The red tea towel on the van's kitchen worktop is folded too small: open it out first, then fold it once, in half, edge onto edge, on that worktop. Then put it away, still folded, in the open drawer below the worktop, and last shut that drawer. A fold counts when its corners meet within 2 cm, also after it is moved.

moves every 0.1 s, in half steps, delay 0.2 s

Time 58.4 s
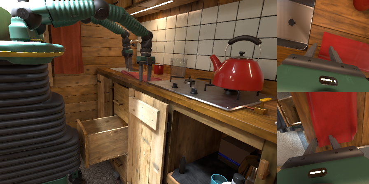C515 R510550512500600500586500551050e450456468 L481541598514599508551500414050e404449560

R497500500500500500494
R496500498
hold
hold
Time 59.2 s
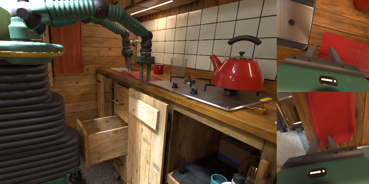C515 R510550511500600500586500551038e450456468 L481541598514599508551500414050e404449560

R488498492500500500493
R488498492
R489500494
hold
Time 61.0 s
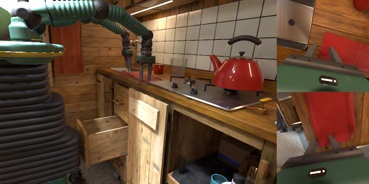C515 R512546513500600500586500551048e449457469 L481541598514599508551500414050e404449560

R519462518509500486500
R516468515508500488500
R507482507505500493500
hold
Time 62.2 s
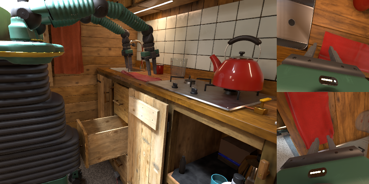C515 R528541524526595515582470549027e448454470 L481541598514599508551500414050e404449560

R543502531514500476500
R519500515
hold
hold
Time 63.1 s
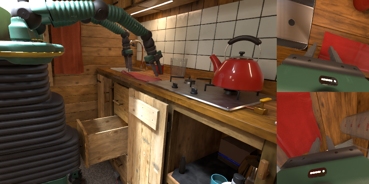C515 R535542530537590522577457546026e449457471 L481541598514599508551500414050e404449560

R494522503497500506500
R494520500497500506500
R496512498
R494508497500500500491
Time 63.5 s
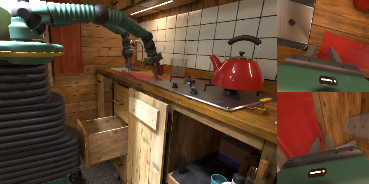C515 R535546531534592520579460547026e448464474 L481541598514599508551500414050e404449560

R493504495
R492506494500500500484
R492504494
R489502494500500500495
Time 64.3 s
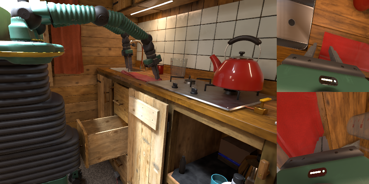C515 R533549530534592520579461547002e449461472 L481541598514599508551500414050e404449560

hold
R493496495
R489488494499500501500
R483478491497500503500
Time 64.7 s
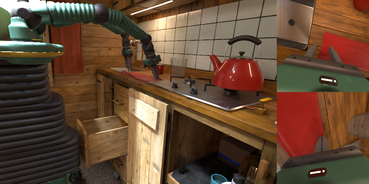C515 R532548529533592520579461547002e449460471 L481541598514599508551500414050e404449560

R475464488495500507500e502480493
R471458486495500510500
R478470491495500507500
hold
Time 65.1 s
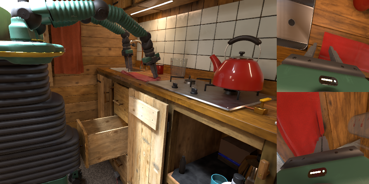C515 R529543527530594518581465548002e448454469 L481541598514599508551500414050e404449560

hold
hold
hold
R475500485497500508500
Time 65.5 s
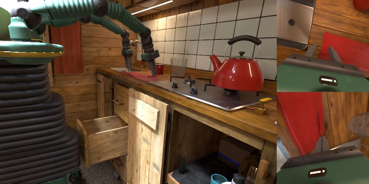C515 R527541527528595516581467548002e448453469 L481541598514599508551500414050e404449560

R459506473492500515500
R467514473494500511500
R482522484497500506500
R493522493499500501500
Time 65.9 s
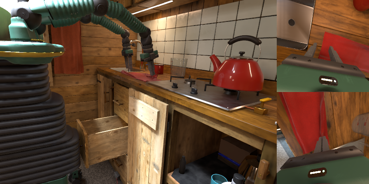C515 R522542523522597513583474549002e448451468 L481541598514599508551500414050e404449560

R500518497
R511512503502500496500
R519506509505500493500
R529502514505500490500
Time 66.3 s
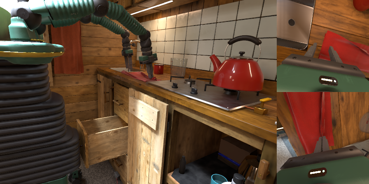C515 R522547522522597513583475549002e449454468 L481541598514599508551500414050e404449560

R536500516506500489500
R524500511
hold
R499498499
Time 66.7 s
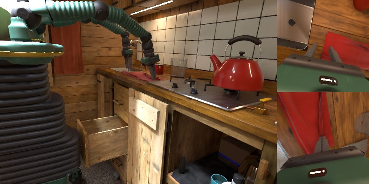C515 R529548525527595516582469548002e449460470 L481541598514599508551500414050e404449560

hold
hold
hold
R500482500502500496500
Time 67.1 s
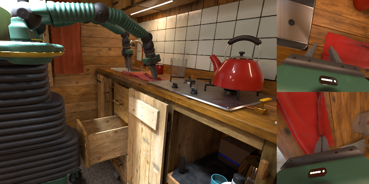C515 R529548525528595516582468548002e449460470 L481541598514599508551500414050e404449560

R501468501503500494500
R510472505506500492500
R515486508506500492500
R521498508505500490500
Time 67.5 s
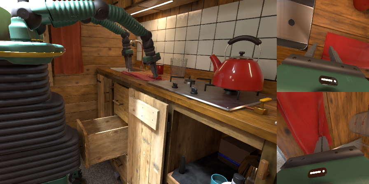C515 R530544526531593518580464547002e449455469 L481541598514599508551500414050e404449560

R519508509505500490500
R514516506505500493500
R508516503503500494500
R503510500
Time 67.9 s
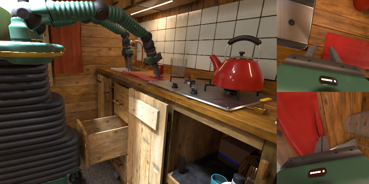C515 R535546528536591521578458546002e449458470 L481541598514599508551500414050e404449560

R497502500
R496498498501500499500
hold
hold
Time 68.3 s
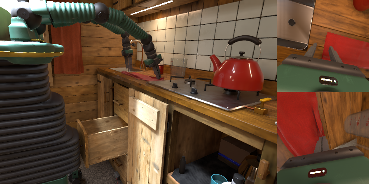C515 R535547528538590522577456546002e449459470 L481541598514599508551500414050e404449560

R500498500500500500511
R501496501500500500524
R499492501
R497486500500500500508
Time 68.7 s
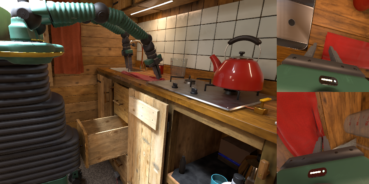C515 R536547529538590522577456546022e449460470 L481541598514599508551500414050e404449560

R496472496
R493458493497500503500
R482448484495500507500
R475446479495500510500
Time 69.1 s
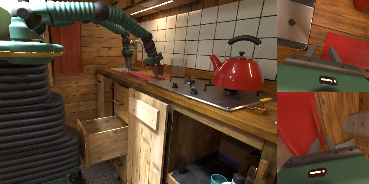C515 R536542528537590521578457546030e449457470 L481541598514599508551500414050e404449560

R482464484497500508500
R490486493
hold
hold
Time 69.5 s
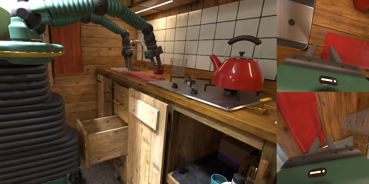C515 R533535525532593519580462547030e449452468 L481541598514599508551500414050e404449560

R478468452501524510503 L499498496
R454438406502546520506 L499498493
R442424384502554523500 L499496490
R438430389502556523500 L499496490
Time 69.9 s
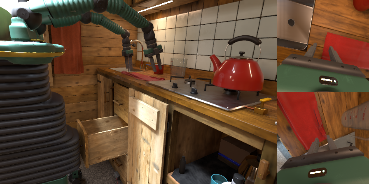C515 R529529517529595515589468533036e447442462 L482541598513599508551500414050e404449560

R435440400502556523500 L499498493
R429450411502554523505e466438455 L500500494
R418458423502552520500 L502500496
R409466434499550517500 L500500494
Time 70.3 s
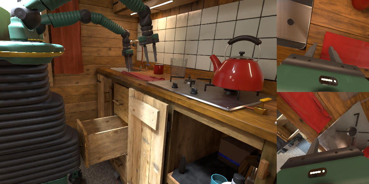C515 R516517495519598508598482494041e439424451 L482541596514599508551500414050e405449559

R403472445501550516500 L499498493
R400478451499550514500 L500500494
R396482452499550514500 L500500494
R393484452499552514500 L499500496
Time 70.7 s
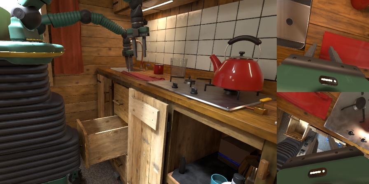C515 R494510482510599503589492455041e426410446 L483541595514599508551500414050e405450558

R392486450501552513500 L499500496
R390488452500552511500 L499500496
R387490452498552510500 L499500496
R391494456498548510500 L499500496
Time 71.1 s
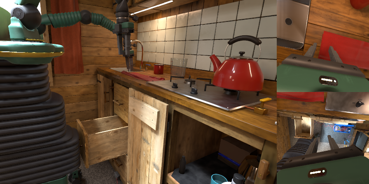C515 R474508473504600501570498428041e410400444 L483542594513599508551500414050e405451558

R428496472498532507500
hold
R496500498
hold
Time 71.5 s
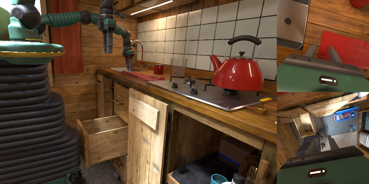C515 R459507467501600500551500414041e398396444 L483542594514599508551500414050e406451558

hold
hold
hold
R496496498
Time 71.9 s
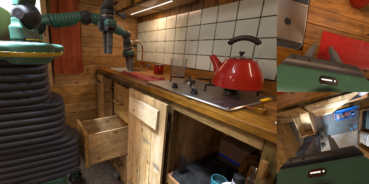C515 R460508467500600500551500414041e399396444 L483542594514599508551500414050e406451558

hold
R497498500
hold
hold
L492514494497500494500
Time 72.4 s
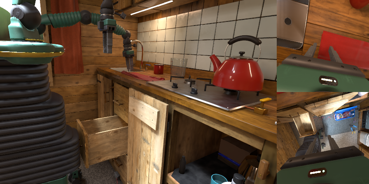C515 R459508467500600500551500414041e398396444 L483542594514599508551500414050e406451558

L486528491496500490500
L489530494498500491500
L494524497
L496520498
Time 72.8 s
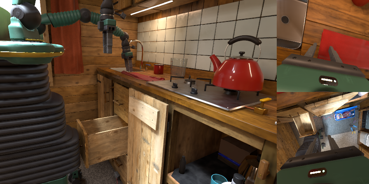C515 R459508467500600500551500414041e398396444 L482547593518598506551496414050e404448559

L499512499500500500484
L502506496
L505506490500500500469
L509506483
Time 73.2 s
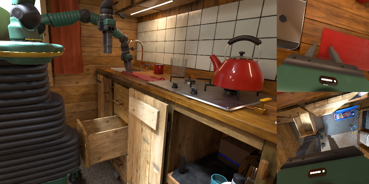C515 R459507467500600500551500414041e398396444 L482549593518598507551496414036e405449559

L506506486500500500490
L505506485
L503506489500500500497
L503506489
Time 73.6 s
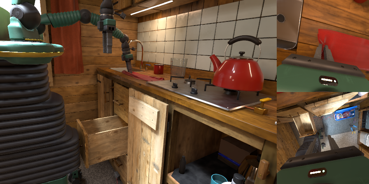C515 R459507467500600500551500414041e399396444 L484549590519598507551496414011e405450557

L502506490499500501495
L502506490
L500504492
L500502492
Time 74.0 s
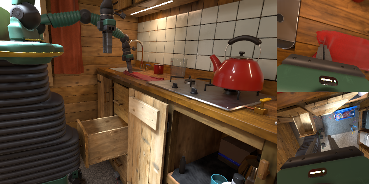C515 R459507467500600500551500414041e399396444 L485549588519598506551496414003e406450556

L502498493
L502488493
L500476492
L502458490
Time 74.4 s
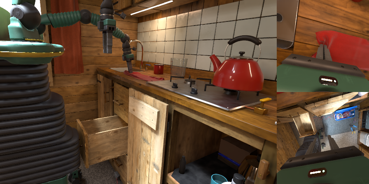C515 R459508467500600500551500414041e398396444 L485549587518598506551496414003e406450556

L503444489
L505432487
L503428486
L500452492
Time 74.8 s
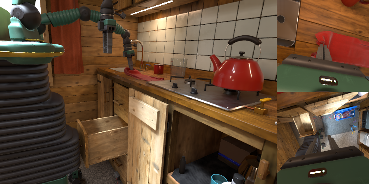C515 R459507467500600500551500414041e398396444 L487538585519598506551496414003e405444554

hold
L497498500
hold
hold
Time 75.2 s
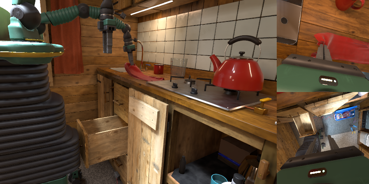C515 R459508467500600500551500414041e398396444 L487532584518598506551496414003e404442553

hold
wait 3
L509458478502502493500
L520420457502504487500
L522402447502504487500
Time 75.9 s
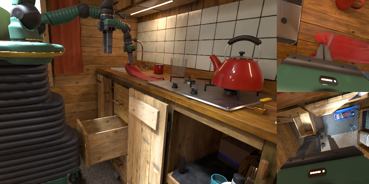C515 R460508467500600500551500414041e398396444 L488529583520598506550495414003e403439552

L520404448503506489500
L519406453503510492500
L519408455505512493500
L517410457505512493500
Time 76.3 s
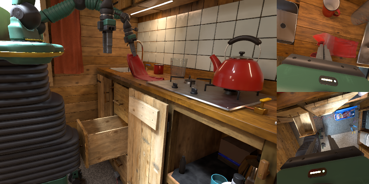C515 R459507467500600500551500414041e398396444 L493509572529595507546493411003e399429545

L513410458503514494500
L509408459504518496500
L506408459504520499500
L496400455508528500500
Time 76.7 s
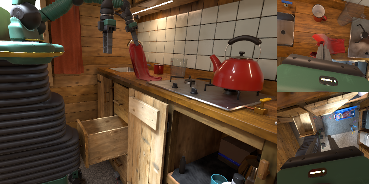C515 R459508467500600500551500414041e398396444 L497487561534594507534495406003e397424541

L484396450513538502500
L468396445514546503500
L457402445515550505500
L450424448514550503500
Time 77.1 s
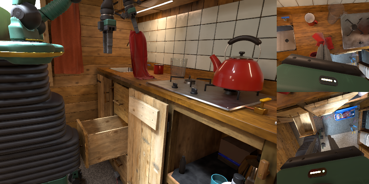C515 R460508467500600500551500414041e398396444 L494468552534594506510503401003e394420538

L442448455513550502500
L435474462511548503500
L429490467508544506500
L425500469507542510500
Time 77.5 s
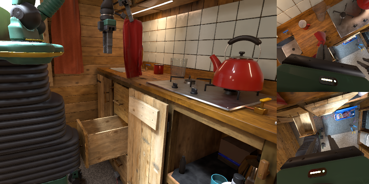C515 R460508467500600500551500414041e399396444 L483456542534594503473513404003e383409535

L418502467505540514500
L408504468506540519500
L401504469506542521500
L392508469506542524500
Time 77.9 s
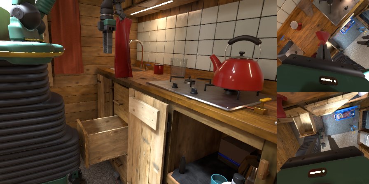C515 R460508467500600500551500414041e399396444 L464457534524597498441513420003e371401534

L384512471507542526500
L376516478509542527500
L379516481507540529500
L421510488505524520500
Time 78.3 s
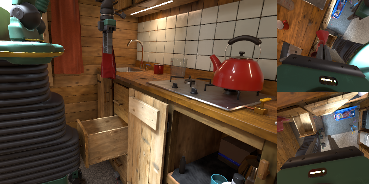C515 R459508467500600500551500414041e399396444 L440460528507600499418505443003e358396532

L469502496
hold
hold
hold
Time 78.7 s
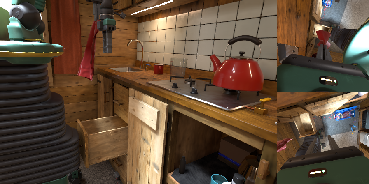C515 R459508467500600500551500414041e399396444 L433461527500600500414500449003e355395531

hold
L496498501
L497498503
hold
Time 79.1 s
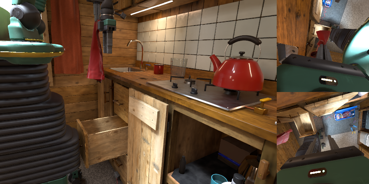C515 R459508467500600500551500414041e399396444 L433461527500600500414500449003e355395531

hold
hold
hold
hold
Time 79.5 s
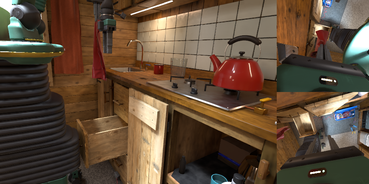C515 R460508467500600500551500414041e399396444 L433461528500600500414500449003e355395531

hold
R497500500 L497500500
R497508500e501510499 L497508500e502510496
R497516500e501520499 L497516500e502520496
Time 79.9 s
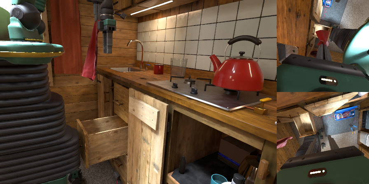C515 R459508467500600500551500414041e399396444 L433462528500600500414500449003e355395531

R499524501e500528500 L497524500e501528499
R499530501e500534500 L496530501e501534501
R497540500e501540499 L496540501e501540501
R497546500e504544499 L497546500e501542501
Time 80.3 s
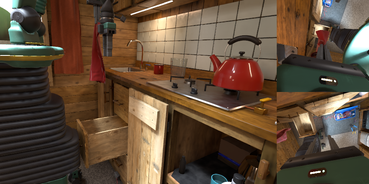C515 R459513467500600500551500414041e399401443 L433467528500600500414500449003e355401530

R497550500e506544500 L497550500e503542500
R497544500e503542500 L497544500e501542499
R497542500e503542500 L497542500e501542499
R497540500e503542500 L497540500e501542501
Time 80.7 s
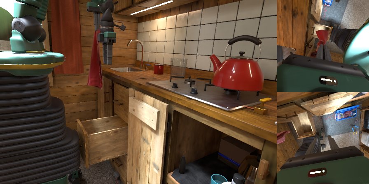C515 R459524467500600500551500414041e400411443 L433478528500600500414500449003e355410530

R497538500e500542500 L497538500e501542501
R499536501e500542500 L499538501e503542500
R499540501e500542500 L497540500e503542500
R497540500e500542500 L497538500e501542501
